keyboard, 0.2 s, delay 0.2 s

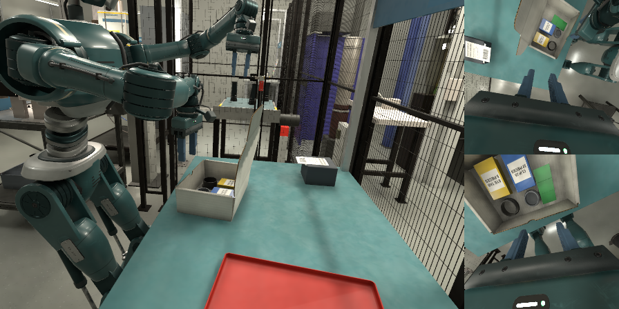R -124 293 809, -1 100 0, -34 0 -94, 58. L 28 53 983, -6 98 -21, -100 -5 2, 30. Base. Camera 442, 2 34 94, 100 -5 0

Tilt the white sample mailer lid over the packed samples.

B -13 26 -3.8
